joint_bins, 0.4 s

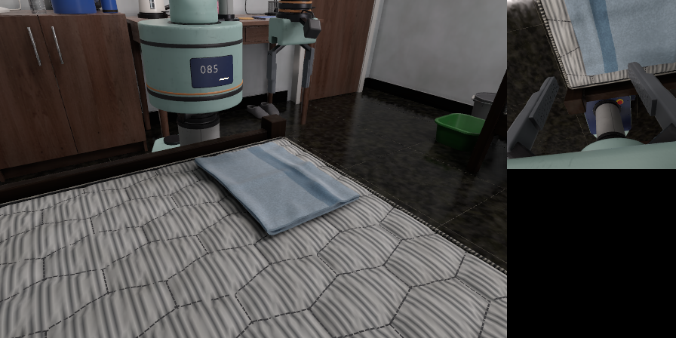R joints 1 41 1 109 0 30 0, 550 0 742, 0 0 -100, 0 -100 0, 80. Torso joints 29. Camera 1078 -413 914, -74 46 -50, 52 86 2

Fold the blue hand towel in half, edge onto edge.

done
